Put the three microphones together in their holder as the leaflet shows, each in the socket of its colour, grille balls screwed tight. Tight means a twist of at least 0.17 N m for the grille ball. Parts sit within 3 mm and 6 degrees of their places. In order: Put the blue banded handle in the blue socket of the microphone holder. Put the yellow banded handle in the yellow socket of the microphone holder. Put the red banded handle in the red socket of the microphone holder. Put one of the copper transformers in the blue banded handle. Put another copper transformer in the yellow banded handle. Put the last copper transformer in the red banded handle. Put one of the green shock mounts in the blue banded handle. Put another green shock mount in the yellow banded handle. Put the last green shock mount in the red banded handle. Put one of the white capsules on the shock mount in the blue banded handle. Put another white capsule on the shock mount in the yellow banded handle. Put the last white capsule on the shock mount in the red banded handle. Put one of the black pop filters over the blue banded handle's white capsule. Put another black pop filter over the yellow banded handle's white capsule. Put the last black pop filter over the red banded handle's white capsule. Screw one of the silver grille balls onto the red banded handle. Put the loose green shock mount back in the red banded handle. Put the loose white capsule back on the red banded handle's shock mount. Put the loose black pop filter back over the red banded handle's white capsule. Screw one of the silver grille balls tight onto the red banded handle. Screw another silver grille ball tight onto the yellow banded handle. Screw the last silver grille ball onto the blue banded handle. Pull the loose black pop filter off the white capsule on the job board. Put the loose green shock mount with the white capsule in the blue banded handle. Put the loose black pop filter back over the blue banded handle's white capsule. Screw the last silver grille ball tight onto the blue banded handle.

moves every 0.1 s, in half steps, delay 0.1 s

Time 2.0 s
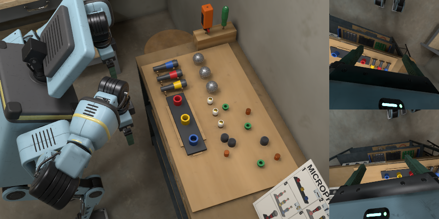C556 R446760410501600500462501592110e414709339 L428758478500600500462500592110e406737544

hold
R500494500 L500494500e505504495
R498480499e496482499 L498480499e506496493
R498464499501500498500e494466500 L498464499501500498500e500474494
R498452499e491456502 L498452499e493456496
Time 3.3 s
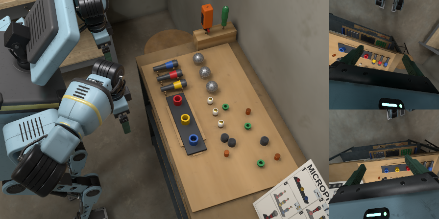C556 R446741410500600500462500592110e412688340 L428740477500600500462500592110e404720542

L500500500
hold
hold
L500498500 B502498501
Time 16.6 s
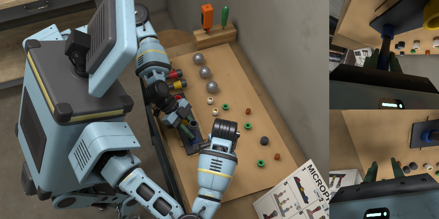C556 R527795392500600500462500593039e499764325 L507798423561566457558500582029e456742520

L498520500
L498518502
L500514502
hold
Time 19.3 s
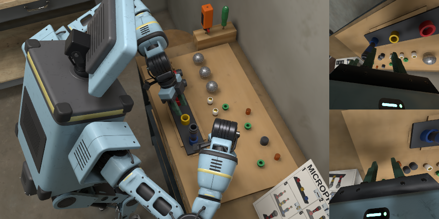C556 R527795392500600500462500593039e499764325 L494787447527593474532517593044e447725532

L488508557504484537500
L488506557505486535500
L488506557507486535500
L489506555507484535500
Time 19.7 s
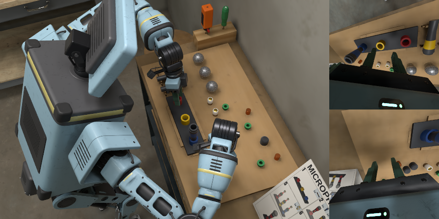C556 R527795392500600500462500593039e499764325 L491788460504598480517519597044e446728535

L489506555507484535500
L486504557507484535500e498502502
L486504557507486535500
L489502555507486535500
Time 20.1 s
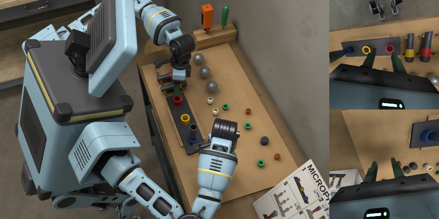C556 R527795392500600500462500593039e499764325 L489789472480597483500517599044e446730536

L489504555507484535500
L487506551507484533500
L487510549505486533500
L490518543505486533500
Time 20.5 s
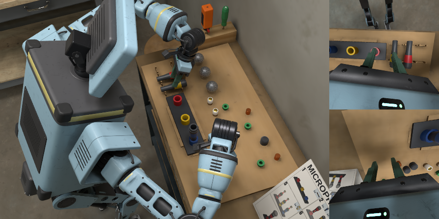C556 R527794392500600500462500593039e499764325 L486790484458589484485511598044e446734537

L491526533505488531500
L492538523505490527500
L495542514506490523500
L497532506505492515500
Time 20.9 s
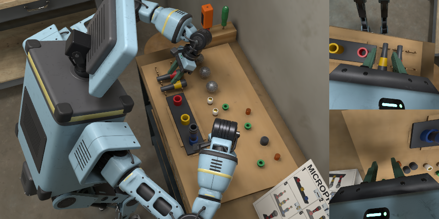C556 R527795392500600500462500593039e499764325 L484797491441579482474503597044e449742534

L498518502501496508500
L498510500e505500492
Le502498496
L502500498
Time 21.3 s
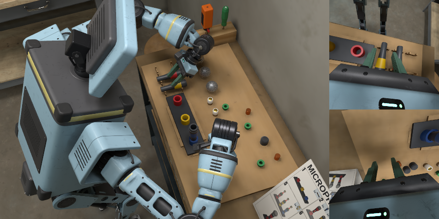C556 R527794392500600500462500593039e499764325 L484800491437575481472500596044e450743533

hold
hold
hold
L500518502
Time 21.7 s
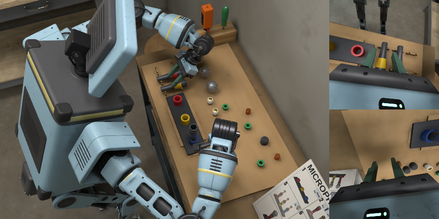C556 R527795392500600500462500593039e499764325 L484801491437575481472500596044e450744533

L500536502
L500542500
L502538500
L500536500
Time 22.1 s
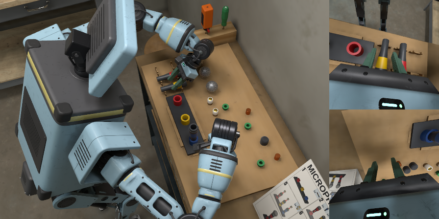C556 R527795392500600500462500593039e499764325 L484809491437575481472500596044e451749532

L500532500
L500518500
L500506500
hold
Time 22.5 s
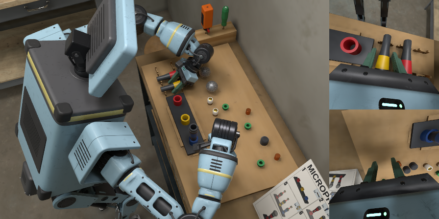C556 R527795392500600500462500593039e499764325 L484813491437575481472500596044e451751532

L500500500500500500460
L500500500500500500460
L500500500500500500466
hold
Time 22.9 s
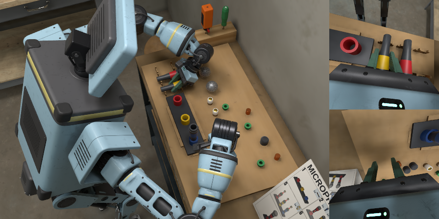C556 R527795392500600500462500593039e499764325 L484813491437575481472500596029e451751532

L500496500
L500478500e500480500
L500456500
L500446500
L500452500
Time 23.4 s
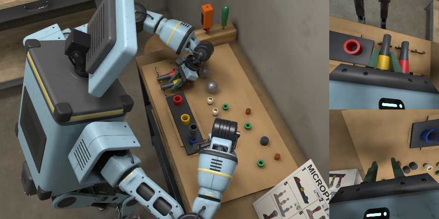C556 R527795392500600500462500593039e499764325 L484807491437575481472500596029e450746533

L502470500
L500490500
hold
hold
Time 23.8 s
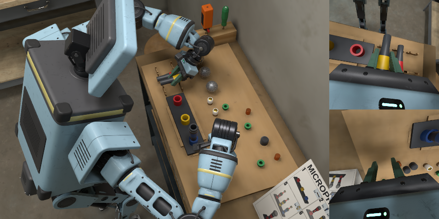C556 R527795392500600500462500593039e499764325 L484802491437575481472500596029e450744533

L502488498501502492500
L504478496500506484500
L505476490498510476500
L508482483497512470500
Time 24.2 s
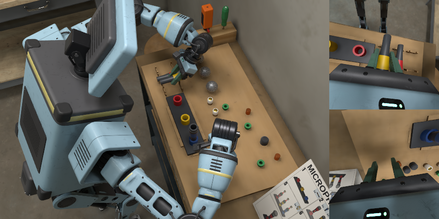C556 R527795392500600500462500593039e499764325 L485799490445582483476504597029e448740535

L510484477495512465500
L511488473495512465500
L511492471497512468500e487472511
L509494469497512468500
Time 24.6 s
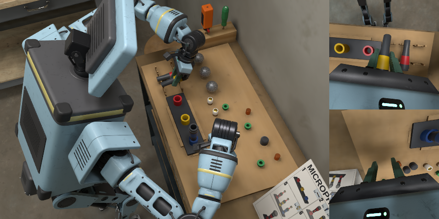C556 R527795392500600500462500593039e499764325 L487796484466593485487511599029e445734539

L509494467497512466500
L511494467497512466500
L511496467497512466500
L511496467497514466500
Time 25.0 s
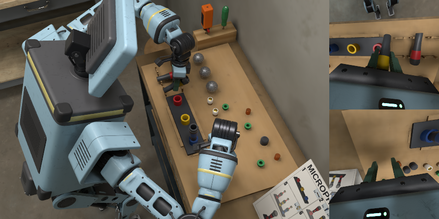C556 R527795392500600500462500593039e499764325 L489796477490598486500514599029e443731541

L512494465497514468500
L512492465497512468500
L510492465495512465500
L509494467495512465500e494486501
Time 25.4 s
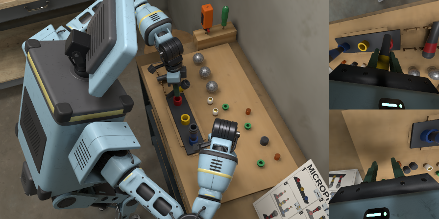C556 R527795392500600500462500593039e499764325 L492794469514598483514515598029e441729542

L509494467497512468500
L510492465497514468500
L510492463497514466500
L510490465497512466500
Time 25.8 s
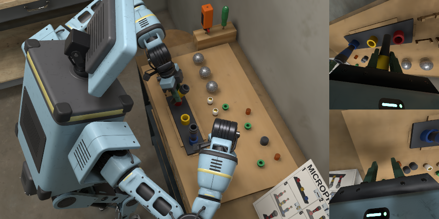C556 R527795392500600500462500593039e499764325 L494793462536591479527512596029e441726541

L510490465497512466500
L508490465497512468500
L508492465497512468500
L507494469497512468500
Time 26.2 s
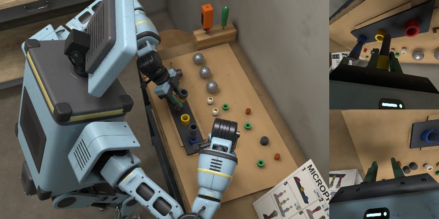C556 R527795392500600500462500593039e499764325 L496791454556578473537506593029e442728540

L507496475497512472500
L504498478496510476500e506522497
L503502486498506484500
L501504494
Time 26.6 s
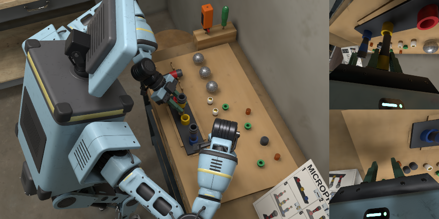C556 R527795392500600500462500593039e499764325 L497791449566567467544501590029e444733540

L500502500500502498500
L500502502500500498500
hold
hold
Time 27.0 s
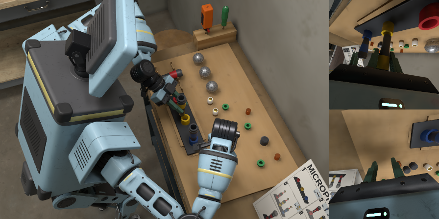C556 R527795392500600500462500593039e499764325 L497791449567566466545500589029e444734540

hold
L506502497
L515506493
L515510491
L511510493
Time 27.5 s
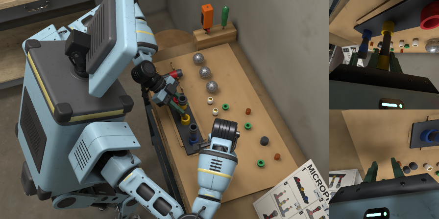C556 R527795392500600500462500593039e499764325 L499792448567566467545500590029e445735539

L504510496
L502510500
L500512500
L500514500
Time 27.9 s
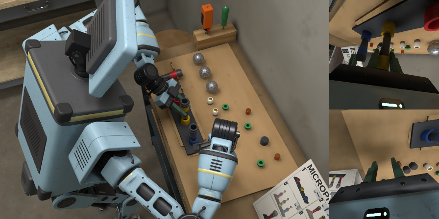C556 R527795392500600500462500593039e499764325 L500795448567566467545500590029e446737538

L500516500
L500520502
L498522502
L500520502
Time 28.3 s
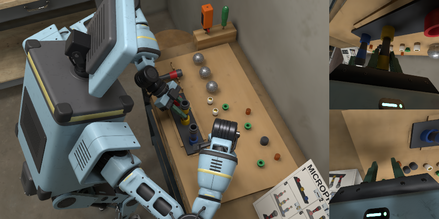C556 R527795392500600500462500593039e499764325 L500799448567566466545500589029e447741538

L500518500
L500514500
hold
hold
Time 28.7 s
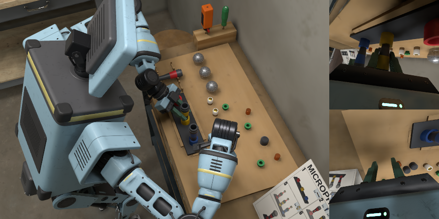C556 R527795392500600500462500593039e499764325 L500802448567566466545500590029e447743538

L500502502500500500521
hold
hold
hold
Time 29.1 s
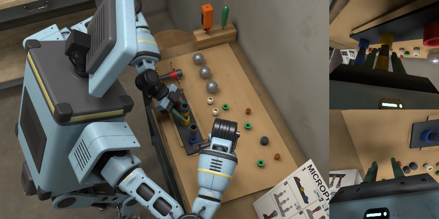C556 R527795392500600500462500593039e499764325 L500803448567566466545500590050e447744538

hold
hold
L481488508
L462472516
L456456522501498506500
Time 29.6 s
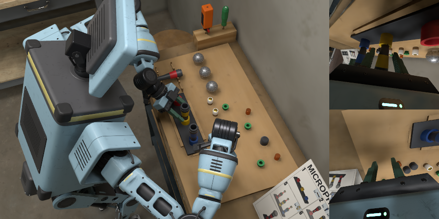C556 R527795392500600500462500593039e499764325 L496800450567566466545500590050e445742541

L460446522503496514500
L474446522502492522500
L488450523503488530500
L493464531502486536500
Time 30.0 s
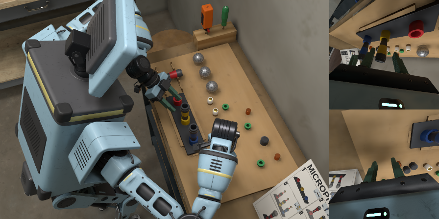C556 R527795392500600500462500593039e499764325 L490789455558576471539505592050e440727543

L494478540502486536500
L493490546502488536500
L493494550502488536500e483482508
L493498552503486534500
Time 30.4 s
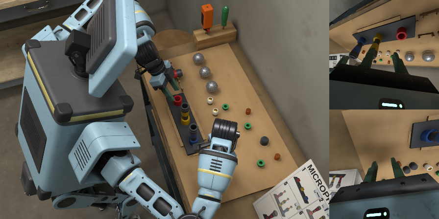C556 R527795392500600500462500593039e499764325 L488786464537590478527512595050e435720545

L491500551505486535500
L489502553502488536500
L491500553502488536500
L490500555504486537500
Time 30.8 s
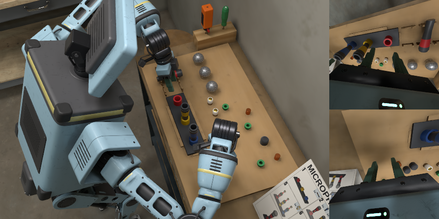C556 R527795392500600500462500593039e499764325 L486785476514597482514516598050e433722547

L491500553505486535500
L491500553503486534500
L491500553502488536500
L491502551504488537500e509504493
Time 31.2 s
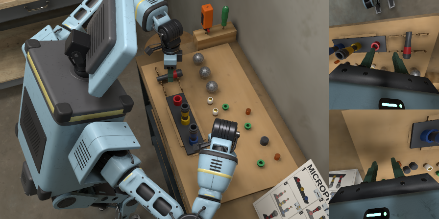C556 R527795392500600500462500593039e499764325 L484785488489598485500515599050e434724548

L491504549505488535500
L491504545505488533500
L492508543503488532500
L490516539503488532500
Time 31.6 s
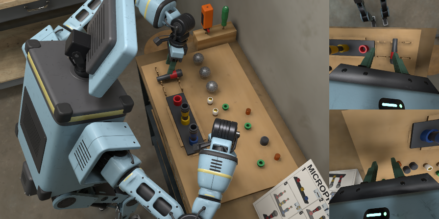C556 R527794392500600500462500593039e499764325 L482786498465593485487511599050e436727547

L492522535503488532500
L493530529505488531500
L494536523503490528500
L495544514503490526500
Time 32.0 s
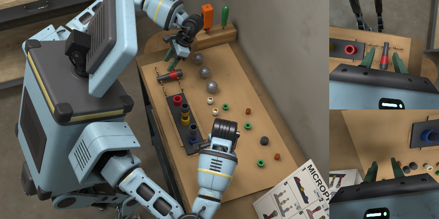C556 R527795392500600500462500593039e499764325 L481792505446583483477505597050e441734544

L495550508504492522500e524538480
L496538502503496514500e518524484
L498520500501498508500e507510491
L500508500
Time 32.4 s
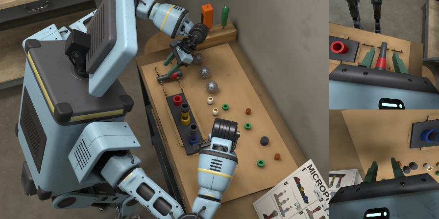C556 R527795392500600500462500593039e499764325 L480800505437575482472500596050e444740541

L500504500
hold
hold
hold
L500518500
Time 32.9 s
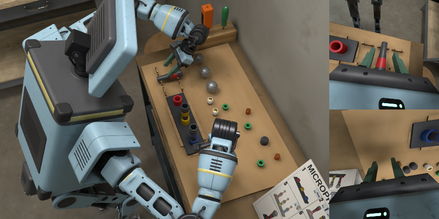C556 R527795392500600500462500593039e499764325 L480801505437575482472500596050e445740541

L500536502
L498542502
L500540500
L500538500
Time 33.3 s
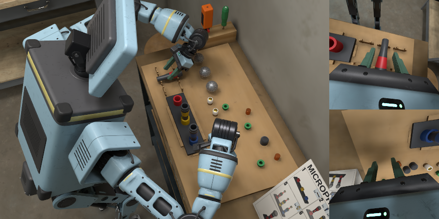C556 R527795392500600500462500593039e499764325 L480809506437575482472500596050e445745540

L500532500
L500518500
hold
hold
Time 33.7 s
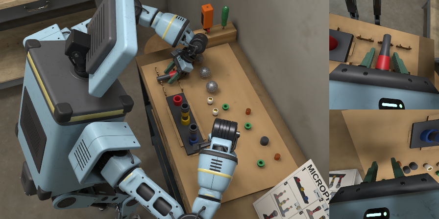C556 R527795392500600500462500593039e499764325 L480813506437575482472500596050e446748540

L500500500500500500460
L500500500500500500460
L500500500500500500460
hold
